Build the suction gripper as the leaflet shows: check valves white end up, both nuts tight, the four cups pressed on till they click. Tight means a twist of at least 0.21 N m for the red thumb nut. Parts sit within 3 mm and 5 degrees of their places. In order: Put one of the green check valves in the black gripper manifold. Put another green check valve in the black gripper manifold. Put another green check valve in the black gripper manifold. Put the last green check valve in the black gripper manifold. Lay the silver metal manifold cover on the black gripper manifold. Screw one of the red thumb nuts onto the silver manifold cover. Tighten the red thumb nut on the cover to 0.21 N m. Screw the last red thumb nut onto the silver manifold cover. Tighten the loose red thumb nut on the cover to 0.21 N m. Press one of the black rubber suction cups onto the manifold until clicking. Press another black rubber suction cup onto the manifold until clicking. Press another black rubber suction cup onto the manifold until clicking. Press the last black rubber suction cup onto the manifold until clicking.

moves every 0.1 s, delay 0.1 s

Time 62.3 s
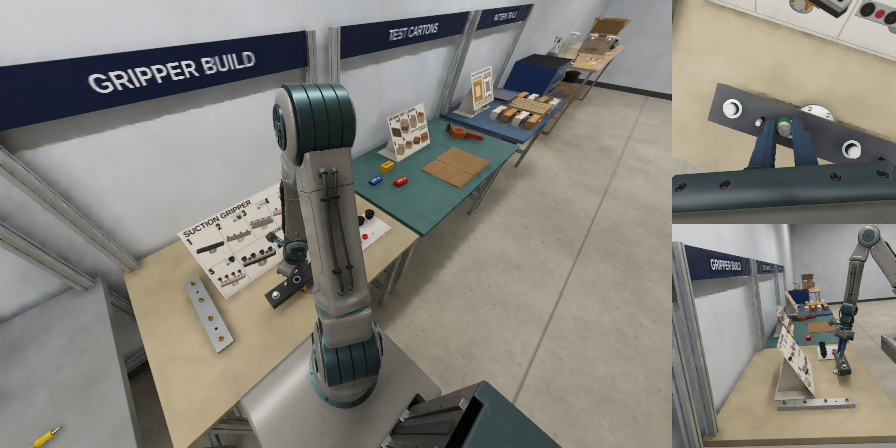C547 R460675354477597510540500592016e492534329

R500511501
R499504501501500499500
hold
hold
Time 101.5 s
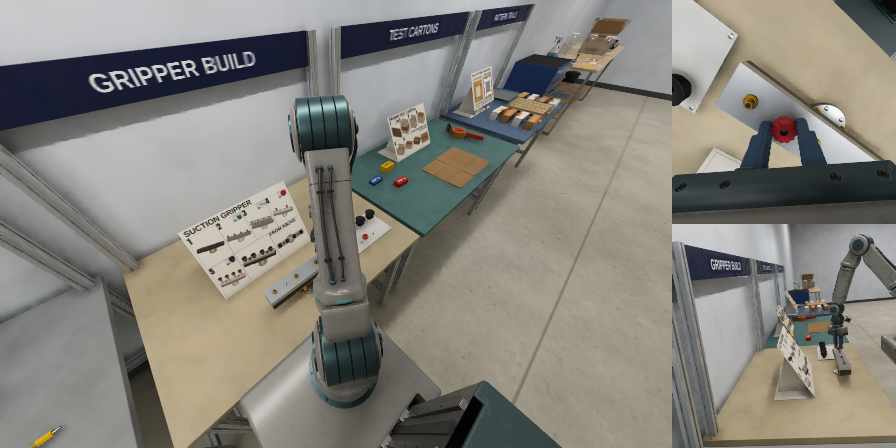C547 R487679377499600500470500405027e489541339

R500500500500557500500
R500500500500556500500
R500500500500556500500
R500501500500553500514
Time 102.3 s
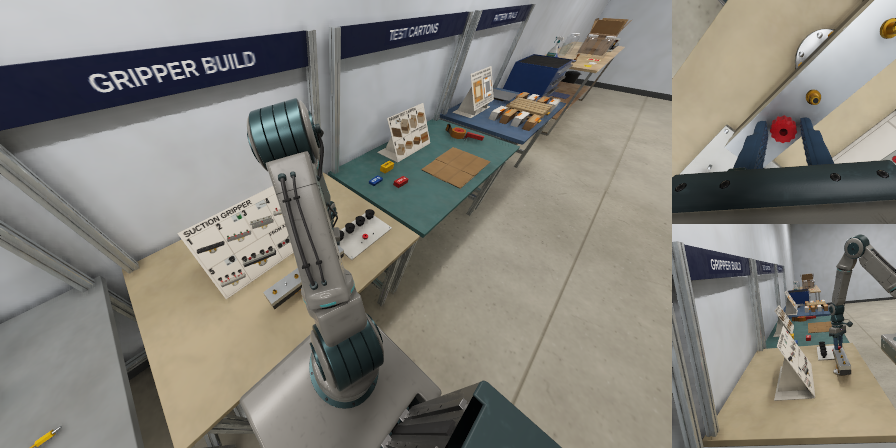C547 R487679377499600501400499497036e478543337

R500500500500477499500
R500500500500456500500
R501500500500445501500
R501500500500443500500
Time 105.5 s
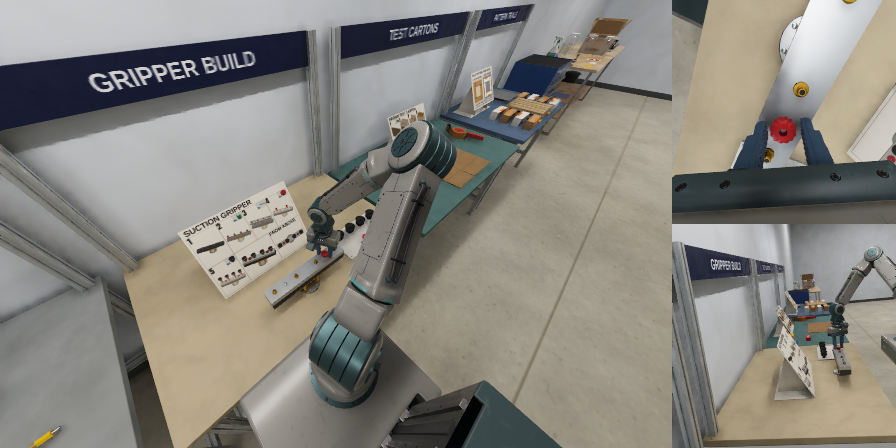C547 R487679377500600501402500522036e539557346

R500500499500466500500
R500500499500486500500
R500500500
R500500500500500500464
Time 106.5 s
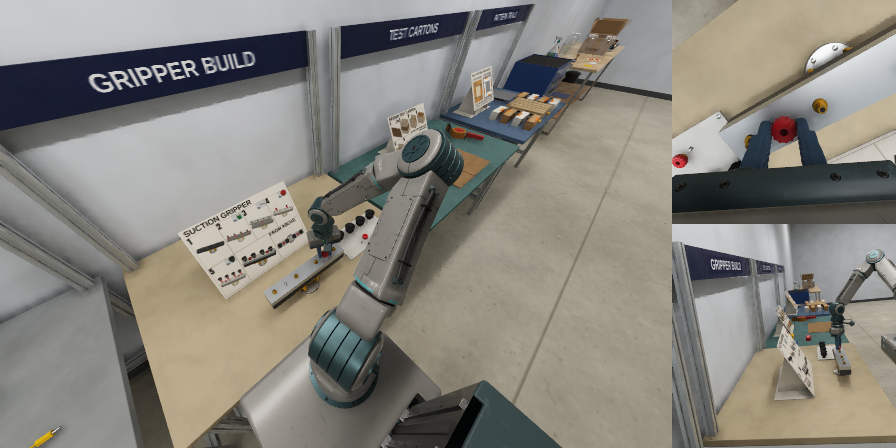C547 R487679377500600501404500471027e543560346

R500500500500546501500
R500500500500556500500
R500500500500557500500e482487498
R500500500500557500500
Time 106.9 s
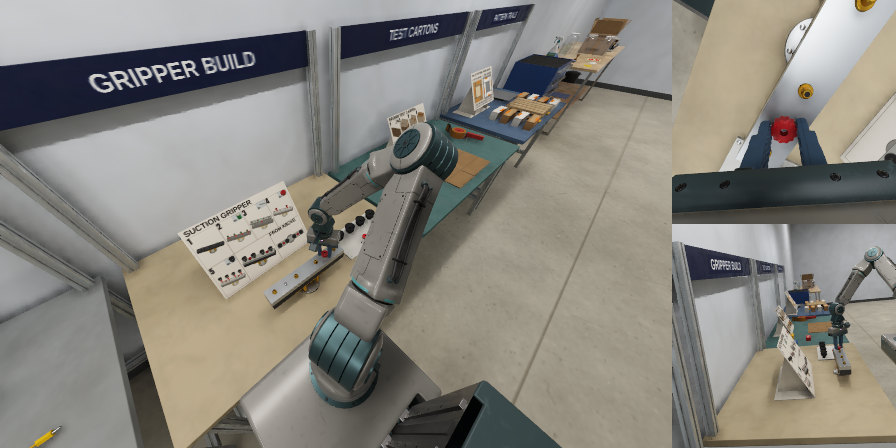C547 R488679377500600501409500541027e537555345

R500500500500557500500
R499500500500557500500
R499500500500557500500
R499500500500557500500e480490497
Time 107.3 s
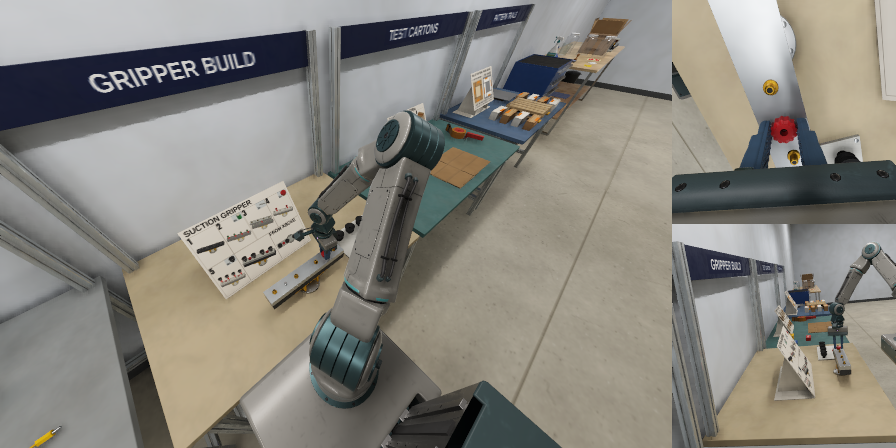C547 R487679377501600500458500591027e530551345

R499500500500557500500
R499500500500557500500
R499500500500557500500
R499500500500556500500
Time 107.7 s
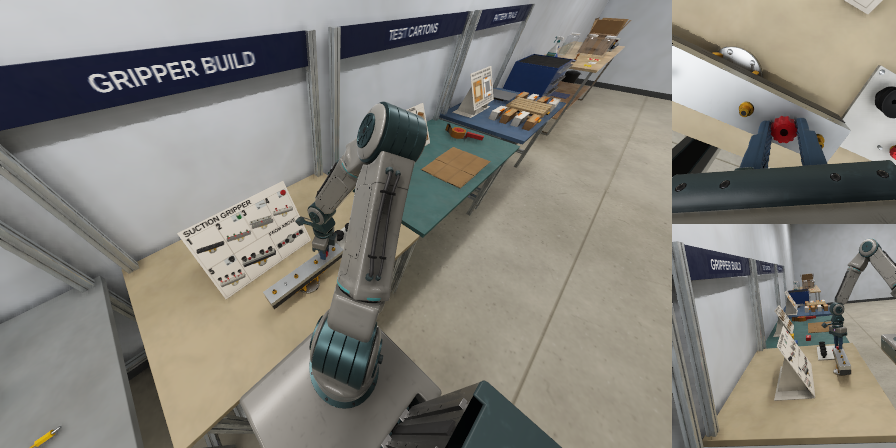C547 R488679377501600500547500588027e519546343

R499500500500556500500
R499500500500557500500e480494497
R499500500500557500500
R499500500500557500500
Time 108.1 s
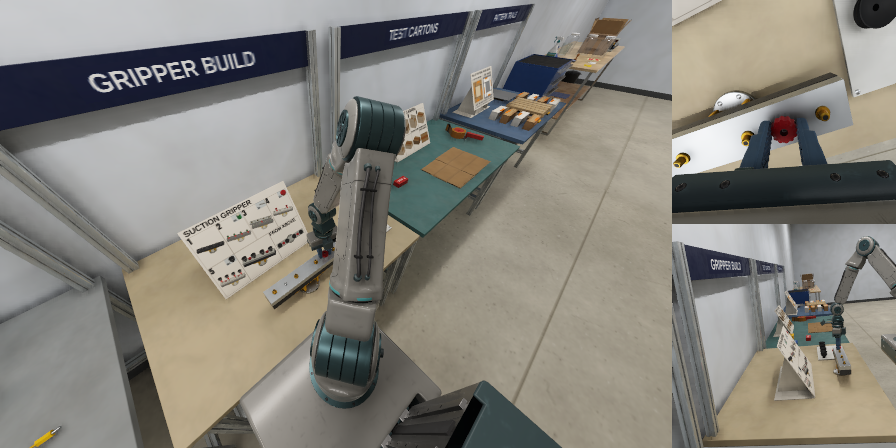C547 R488679377500600499593500536027e512544342

R500500500500557500500
R500500500500557500500
R500500500500556500500
R500500500500556500500e483498498
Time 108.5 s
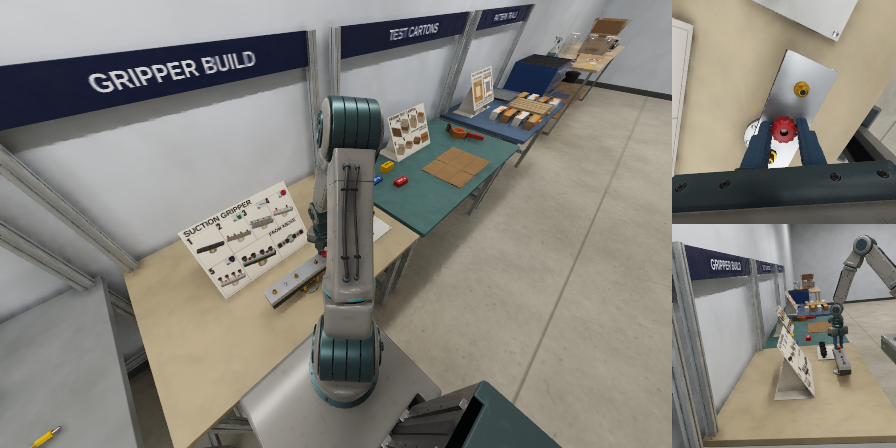C547 R488679377500600499590500456027e503542341

R500500500500557500500
R500500500500557500500
R500500500500556500500
R500500500500556500500
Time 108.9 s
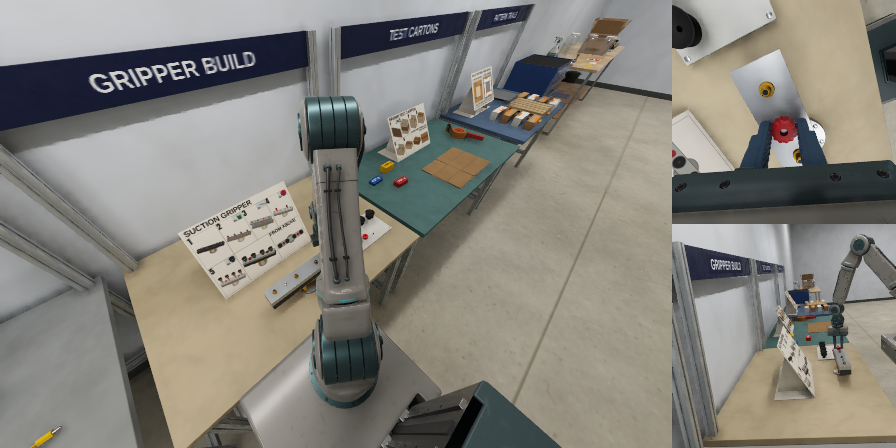C547 R488679377499600500530500405027e496542340

R500500500500557500500e483501497
R500500500500557500500
R500500500500556500500
R500500500500556500500
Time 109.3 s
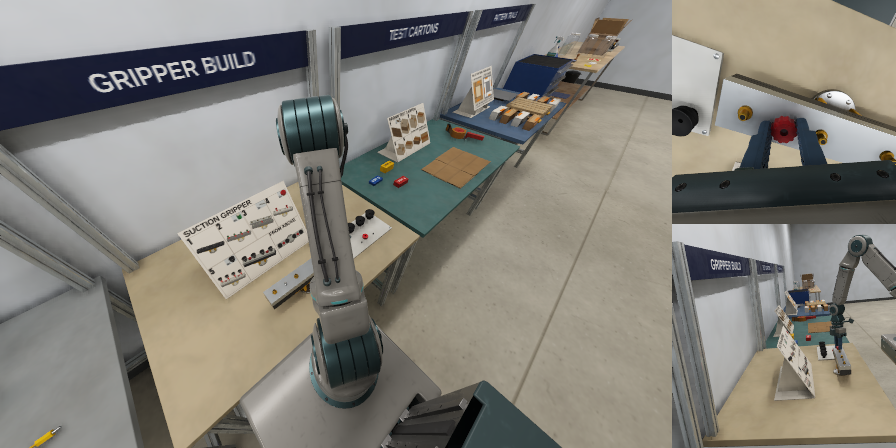C547 R487679377499600500451500413027e488542338

R500500500500557500500e482502497
R500500500500557500500
R500500500500553500500
R500500500500534500500
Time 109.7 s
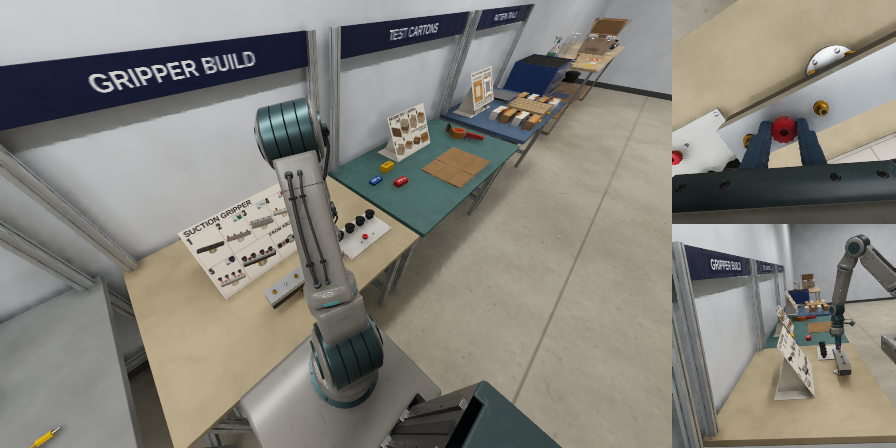C547 R487679377499600501403500475027e480543337

R500500500500514500500
hold
hold
R500500500500501500515
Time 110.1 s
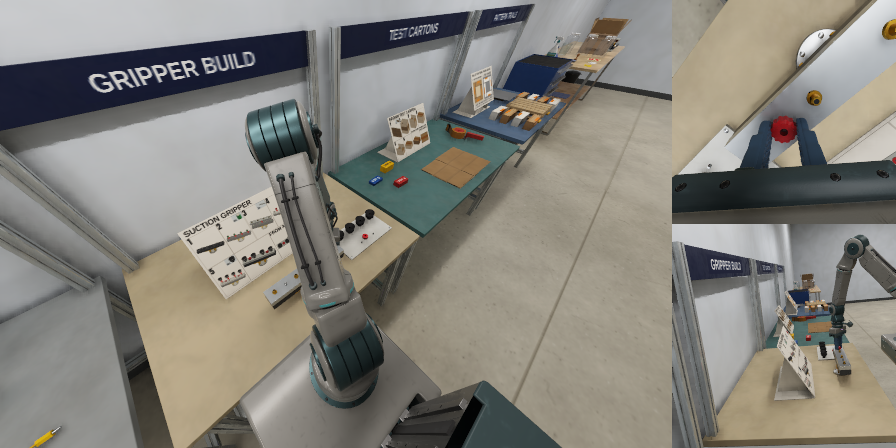C547 R487679377500600501400500495027e477543337

R500500500500501500509
hold
hold
hold
hold
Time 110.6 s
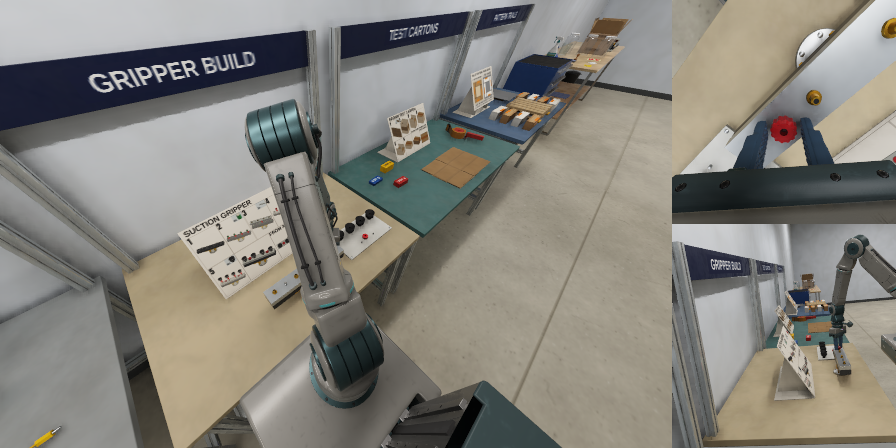C547 R487679377500600501400500496036e477543337

R500492500
R502485502500499500504e494494489
R507481510500493500500
R512483519500485500500
R516485523500471500500
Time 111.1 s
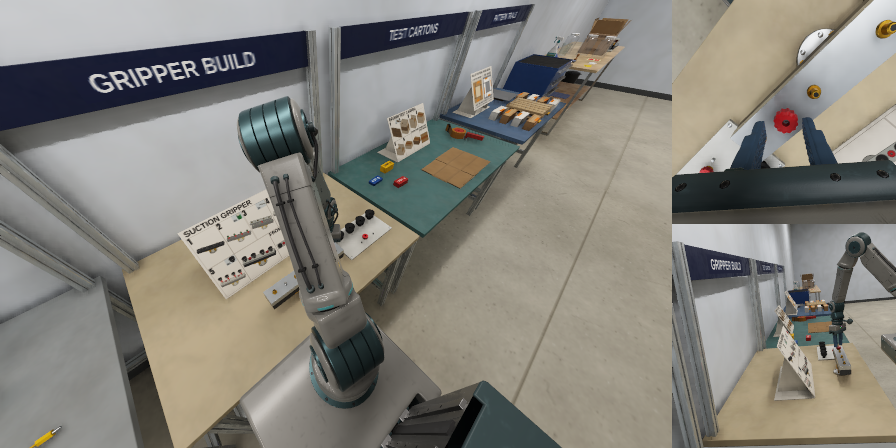C547 R489673380500600501401500490040e477541334

R516487522500458500500
R515486522500451500500
R516485524500450500504
R518484526500450500500
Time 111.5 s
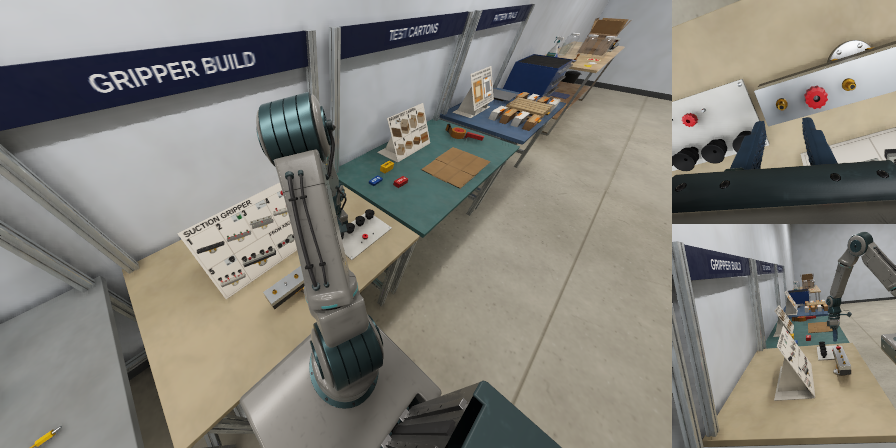C547 R496667389499600501424500435040e486540336

R520484527500450500500
R521487527500451500500
R521492526500451500500e528506511
R521498524500450500500e529508512
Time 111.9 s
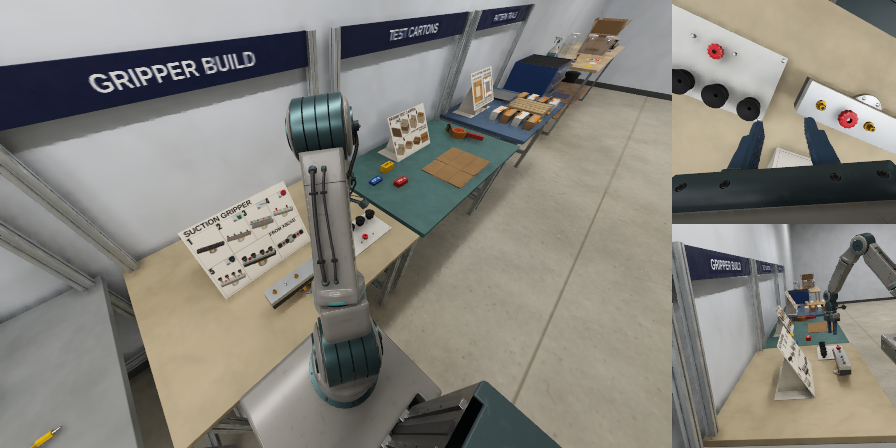C547 R503662398499600500476500403044e494540338

R521502522500450500500e528510513
R520507520500450500500
R520512518500450500500
R521518515500450500500
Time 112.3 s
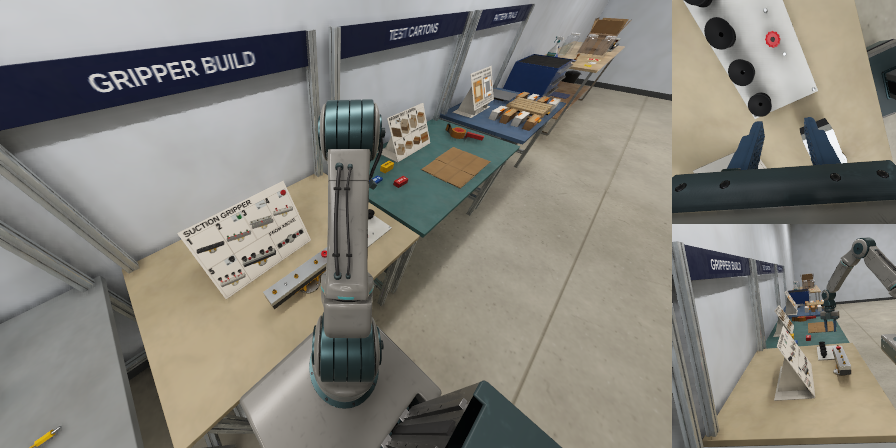C547 R513663409500600499554499416044e508546345

R521522513501450500500
R520527511501450500500
R519530509500450500500
R518531508500450500500
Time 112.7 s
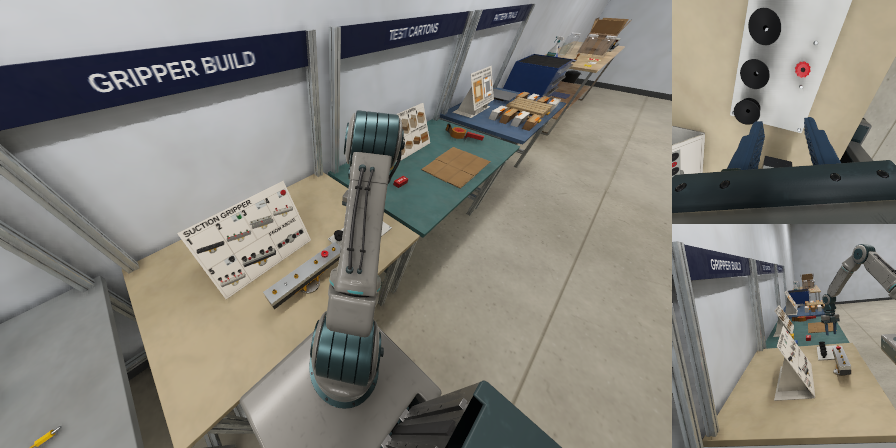C547 R522673414500600499596500472044e519555352

R517530507500450500500
R516528506500450500500e532525509
R514526505500452500500
R514526505501463500500
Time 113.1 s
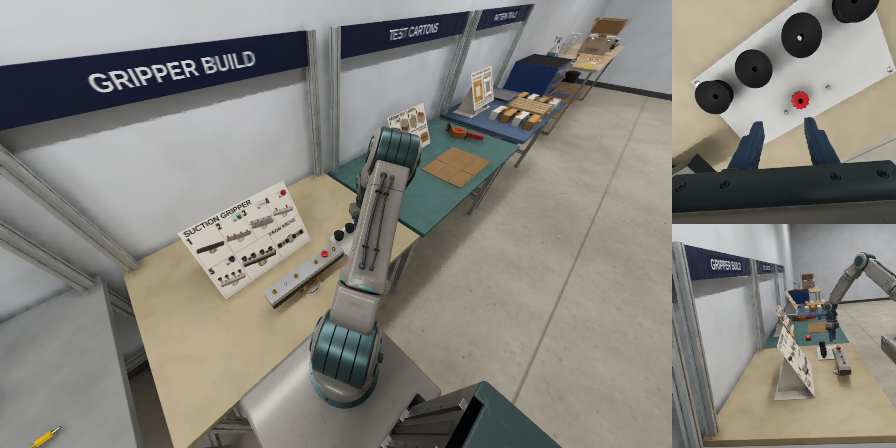C547 R528684416501600499594500534044e529563355

R513527505501476500500
R509525504500489500500
R505520502
R501511500
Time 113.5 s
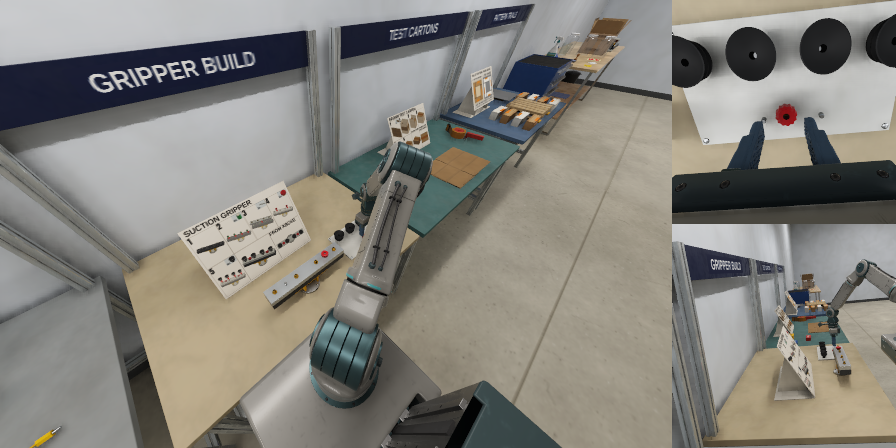C547 R533695418501600499574500567044e536572358

hold
R500500500
hold
R500501500
R500506500500499500500
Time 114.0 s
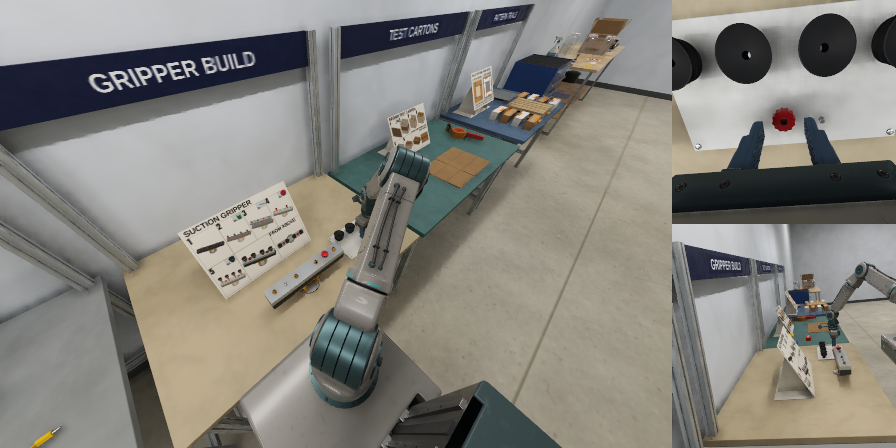C547 R533698418501600499574500567044e537574359

R499511501
R499512501
R499510501
hold
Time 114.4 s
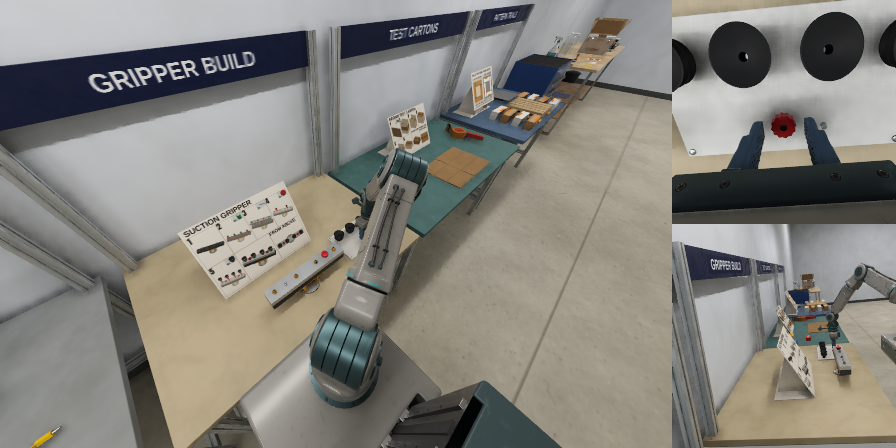C547 R533701419501600499574500568044e536577360

R500502500
hold
R500500499500500500460
R500500499500500500460
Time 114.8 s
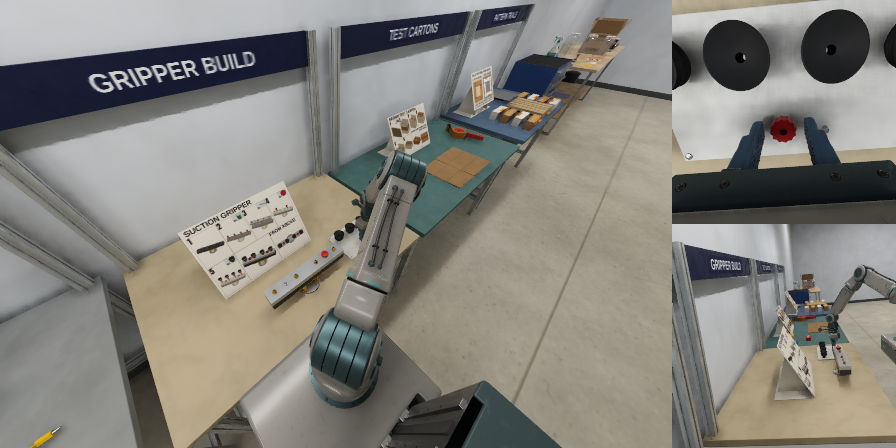C547 R533703419501600499574500568044e536578361

R500500500500500500473
hold
hold
hold
R499492500
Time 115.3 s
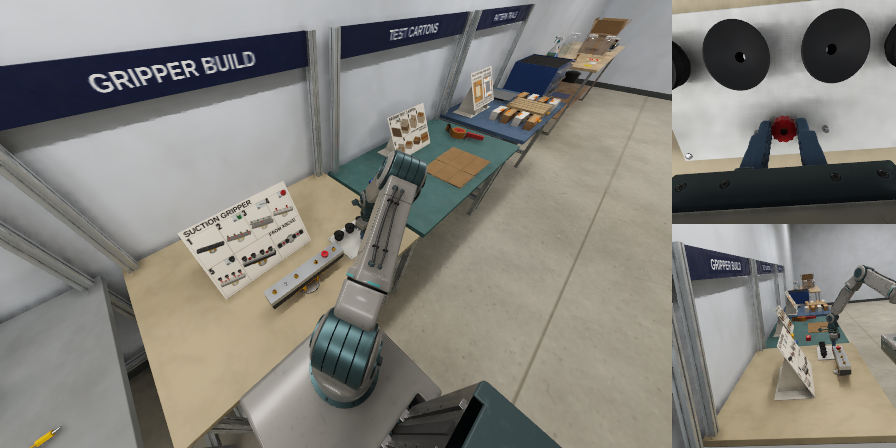C547 R533703419501600499574500568027e537578361

R498483499
R490477494500496500500
R480476488500488500500
R472475484500473500500
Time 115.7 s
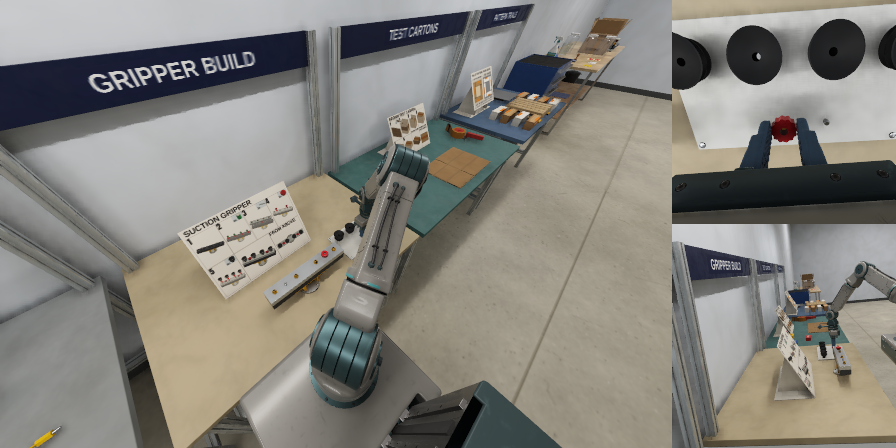C547 R530696417501600500571500571027e536573359

R468475481500459500500
R465473478500452500500
R462471476499451500500
R460470474499452500500e500477482
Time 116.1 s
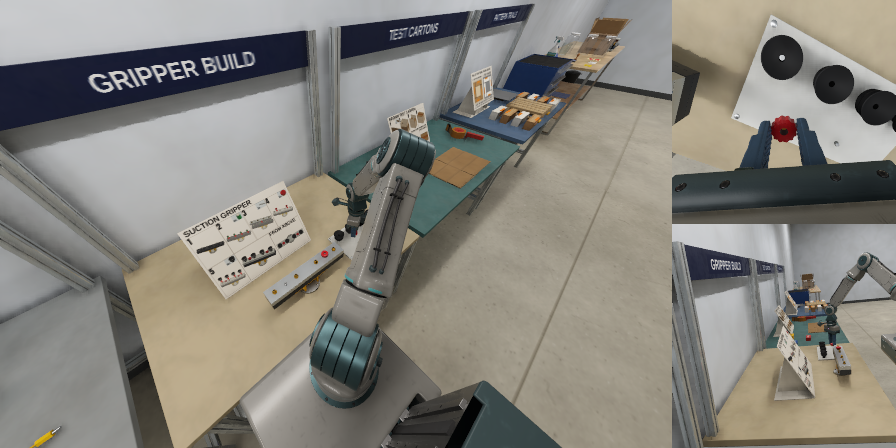C547 R516685409501600501520499598027e533563353

R458472472499453500500
R459476470500453500500
R459479467500453501500
R459482464499452501500
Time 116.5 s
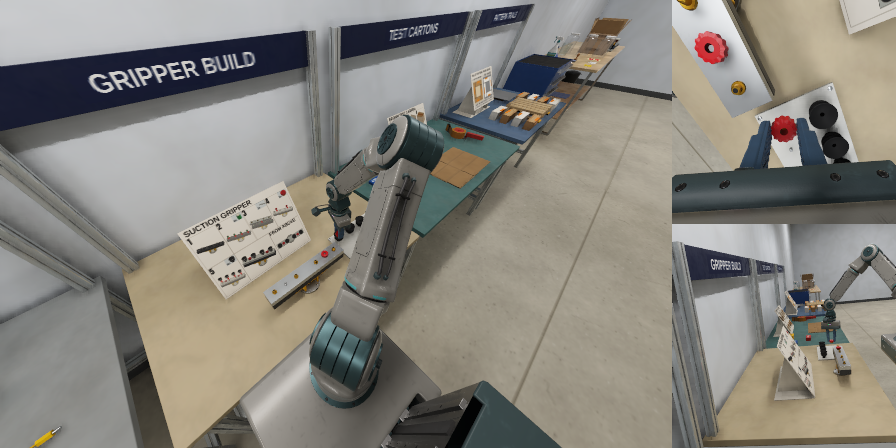C547 R497673396501600501446499584027e531551345

R460485462499451500500
R461489461500450500500e496492492
R461492459500451500500e497494495
R463496457499452500500e494497498
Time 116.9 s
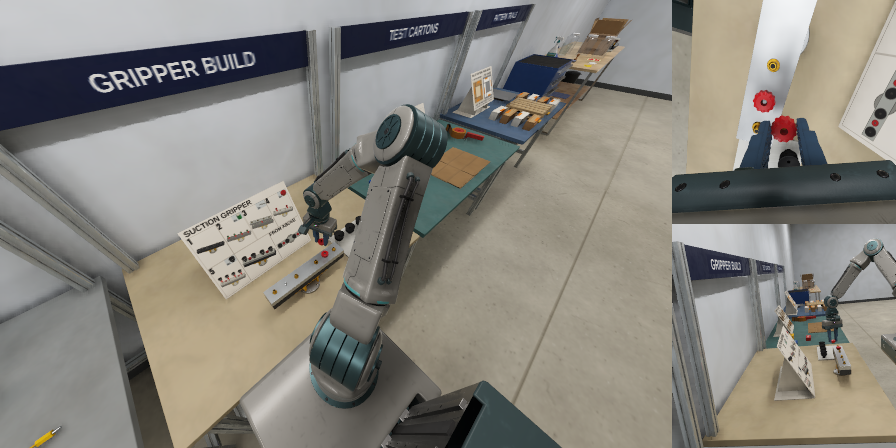C547 R483668382501600501407500537027e529547341

R463499456499453500500e491498501
R463501456499452501500
R465501456500452501500
R469502459500451500500
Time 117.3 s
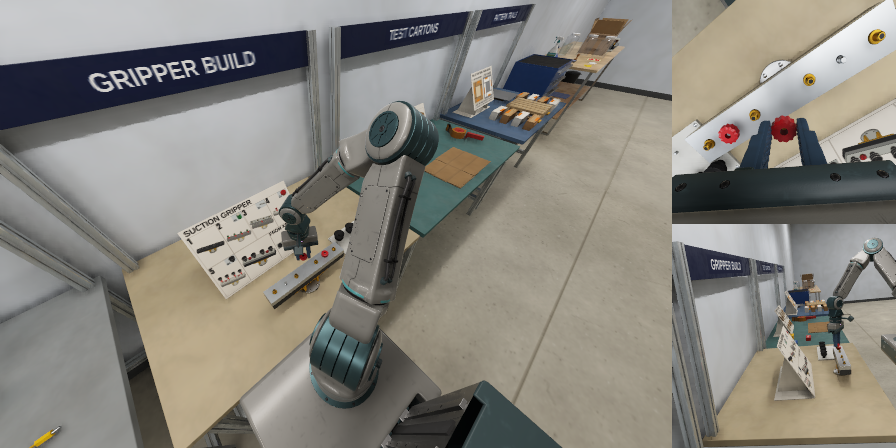C547 R465667361499600501408500460027e524546342

R472503463500453500500
R476505469499467500500
R480508474499483500500
R488512484499494500500e485508512
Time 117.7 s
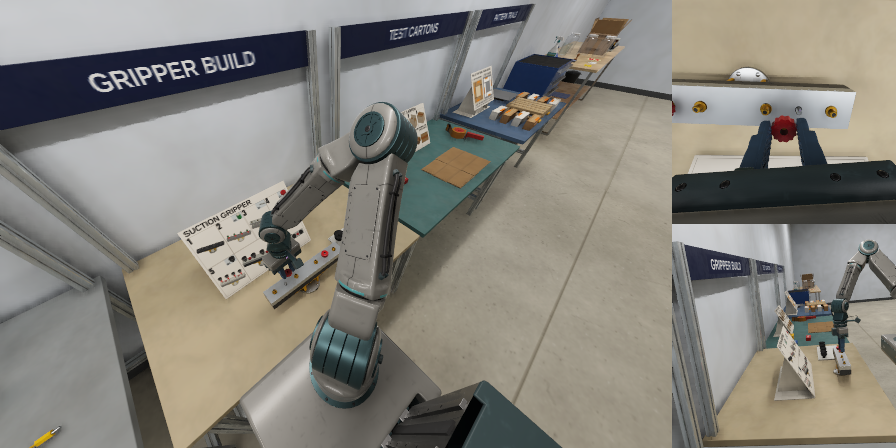C547 R455670348500600501438500422027e516549346

R496514494e492509512
R500510500500500501500e497506507
Re499502502
hold
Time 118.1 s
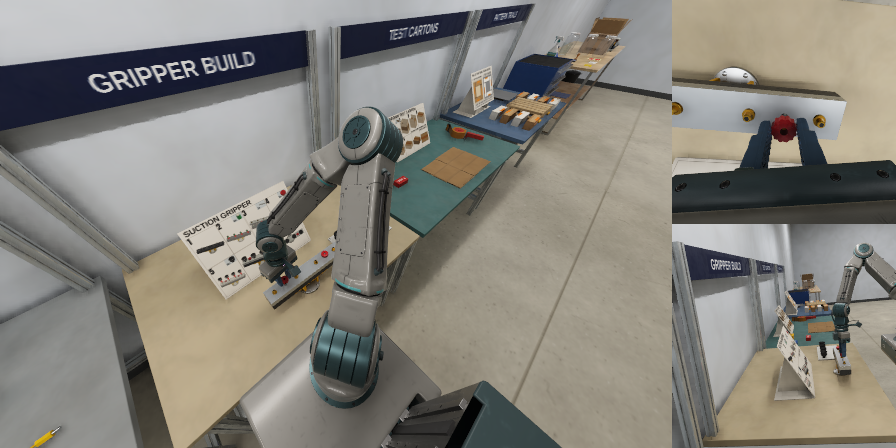C547 R454674346499600500439500421027e514551350

hold
R501502501
R500504501
R500506501
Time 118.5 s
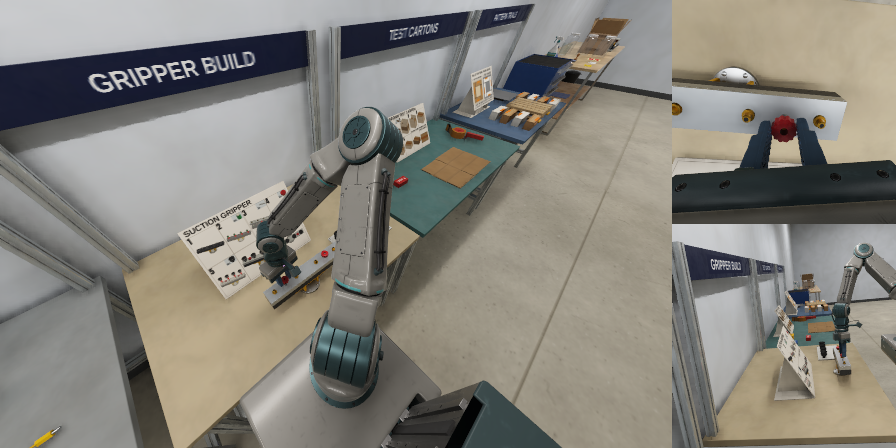C547 R454674347499600500439500421027e514551350

R500505501500503500500
R500503500500516500500
R500502501500527500500
R500501501500522500500
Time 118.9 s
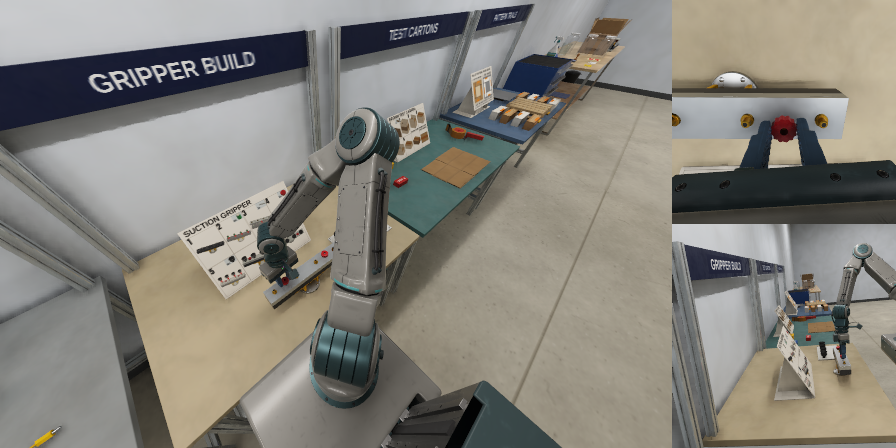C547 R454676347499600500424499434027e512551350

R500500501
hold
hold
R500502501
R500504501501504500500
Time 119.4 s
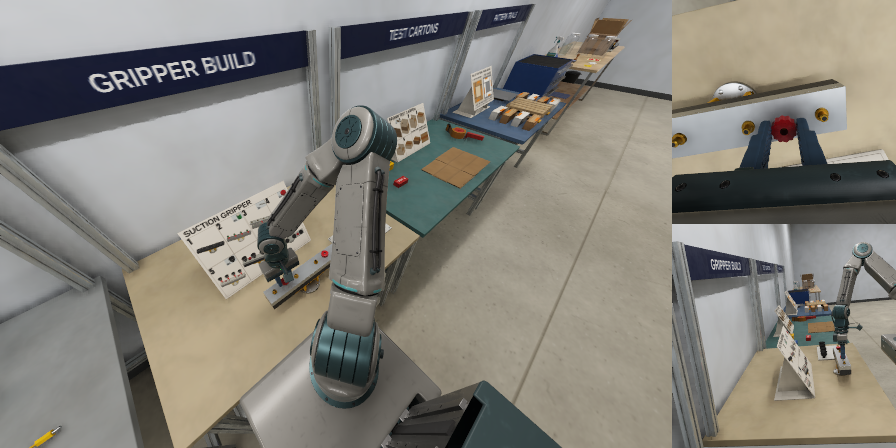C547 R454676347499600500419499441027e511551350

R500504501501522499500
R500502501500542499500e488493495
R500501501500554500500
R500501501500556500500
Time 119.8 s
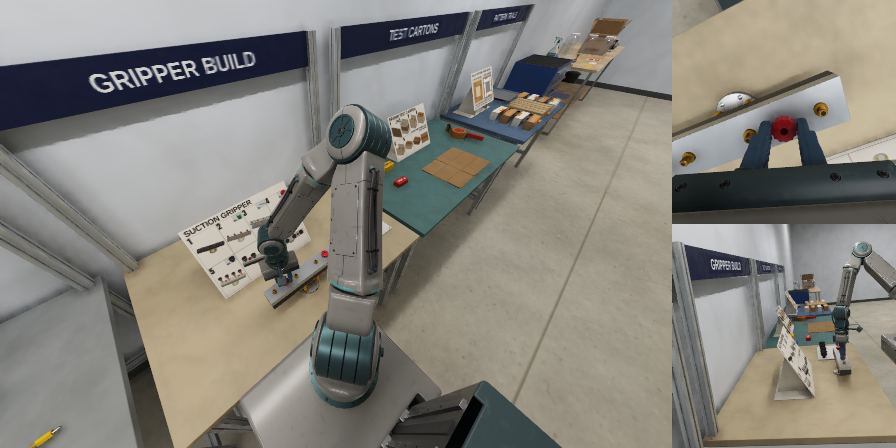C547 R454677347499600501406500467027e508549349

R500501501500556500500
R500501501500557500500e483491489
R500501501500557500500
R500501501500556500500
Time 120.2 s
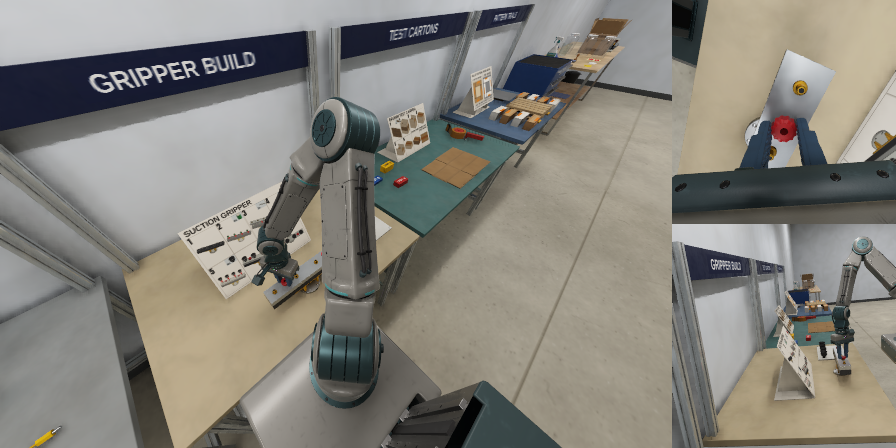C547 R454677347500600501415500553027e499544343

R500501501500556499500
R500501501500557499500
R500501501500557500500e483494489
R500501501500556500500
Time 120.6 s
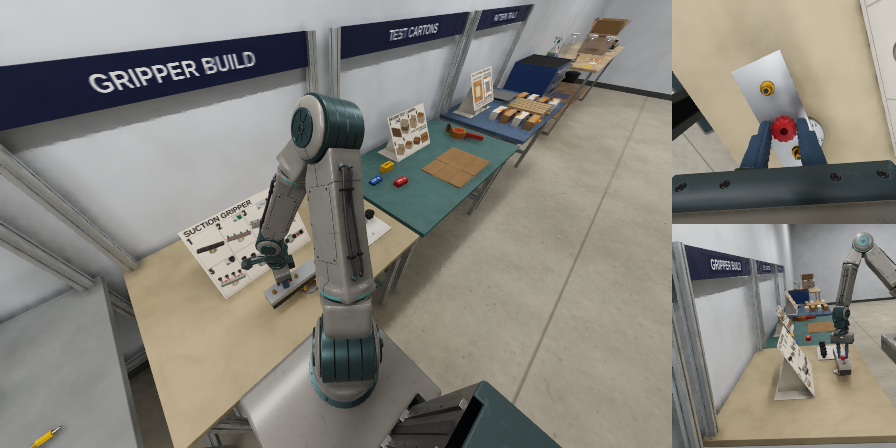C547 R454677347501600500470500595027e493541339

R500501501500556500500
R500501501500556500500
R500501501500556500500
R500501501500556500500
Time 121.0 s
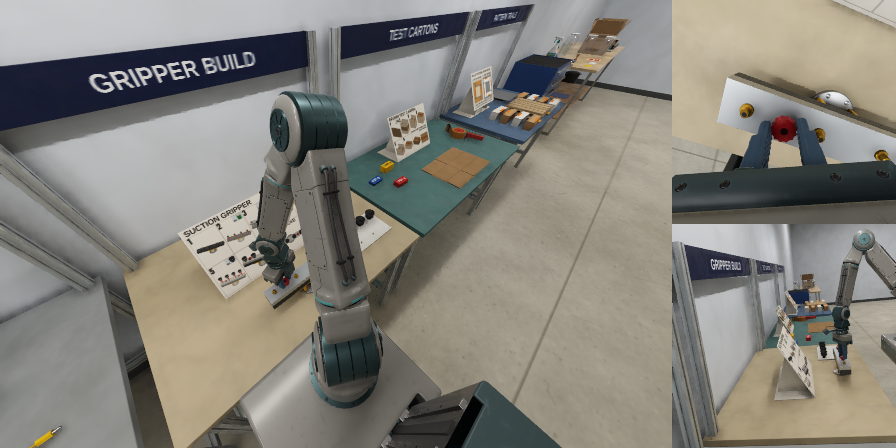C547 R454677347501600500556500583027e485538333

R500501501500556500500
R500501501500556500500
R500501501500556500500e488499493
R500501501500556500500
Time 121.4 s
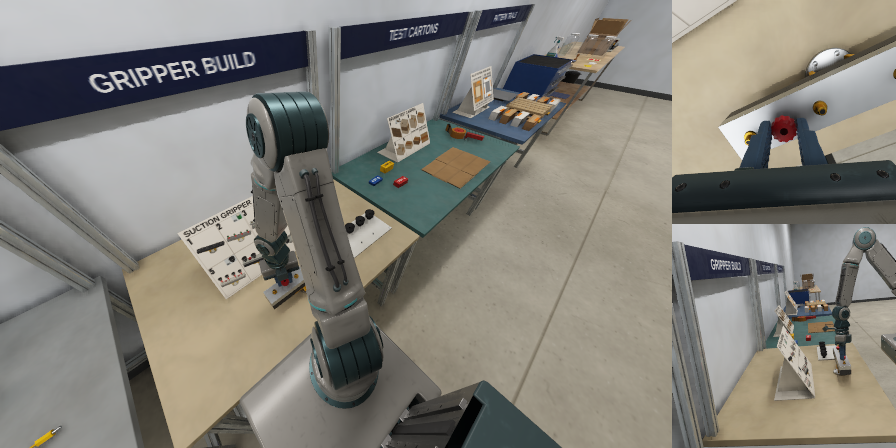C547 R454677347500600499596500528027e480537329

R500501501500556500500
R500501500500556500500
R500501501500556500500
R499501501500556500500
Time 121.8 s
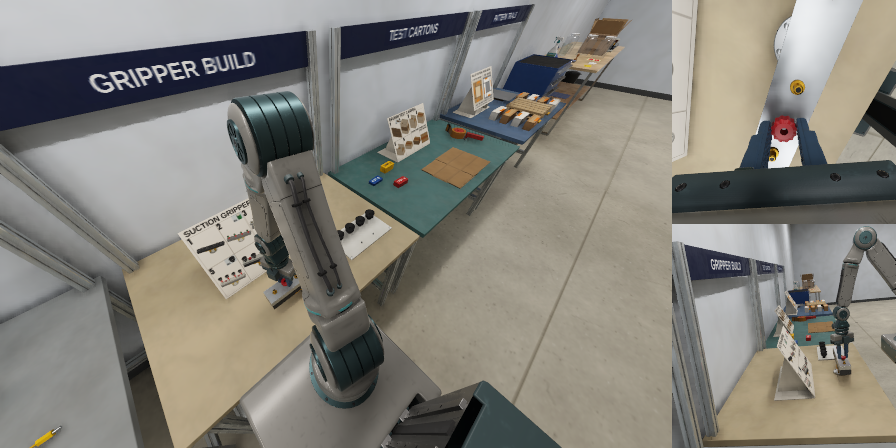C547 R454677347500600499581500442027e474536325

R499501501500556500500
R499501501500555500500
R499501501500555500500
R499501501500556500500
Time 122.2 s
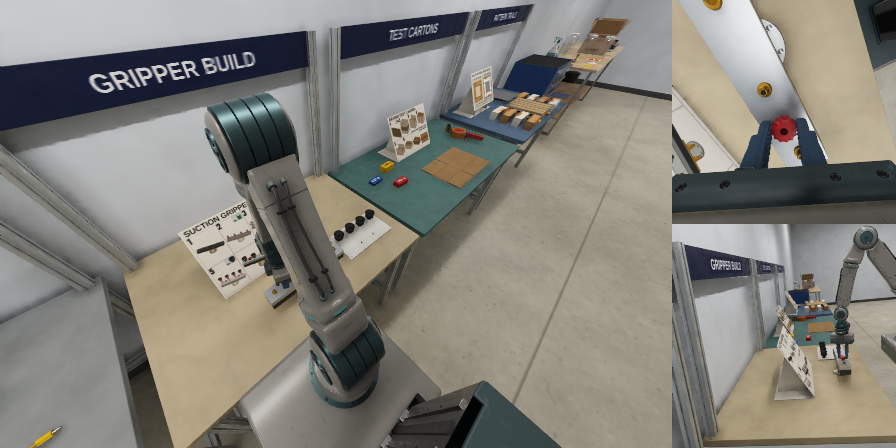C547 R454678347499600499524500403027e470537322

R499501501500556500500e489502493
R499501501500556500500
R500501501500556500500
R500501501500552500500
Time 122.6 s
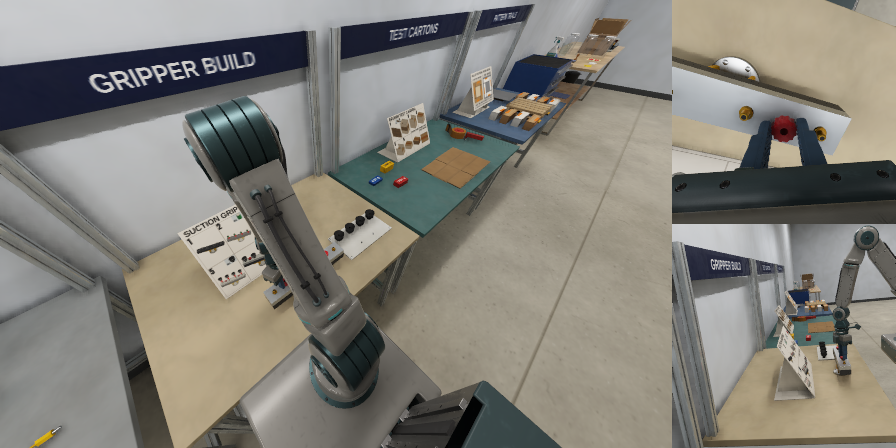C547 R454677347499600500439500421027e463537317

R500501501500533500500
R500501502500513500500
hold
hold
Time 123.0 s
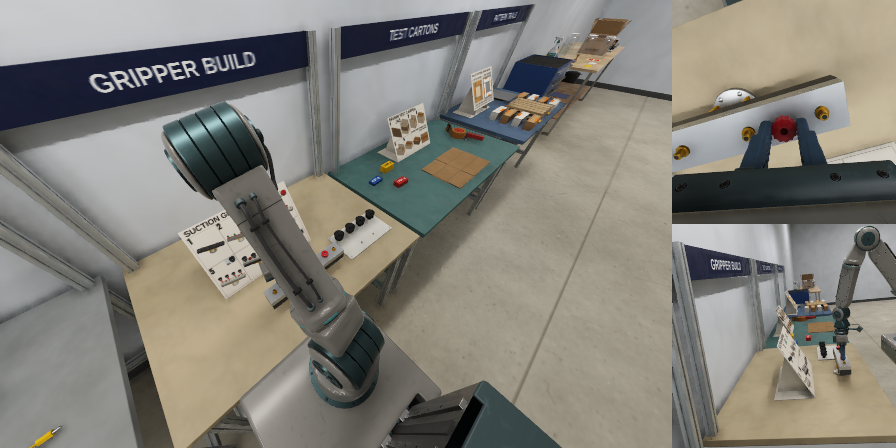C547 R454678347499600500413500451027e461538316

R500501502500499500514
R500501501500499500509
R500501500
hold
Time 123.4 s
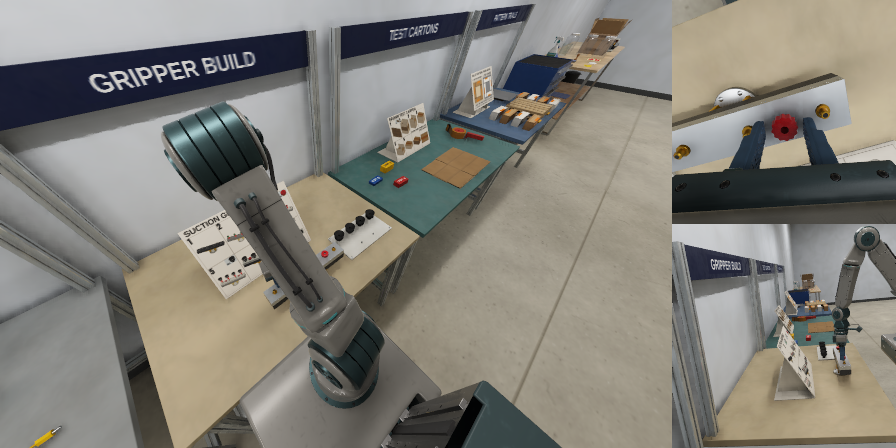C547 R454678347499600500413500451036e461538315

R500500500500496500500
R500500500500477500500
R500500500500457500500
R500500500500446500500
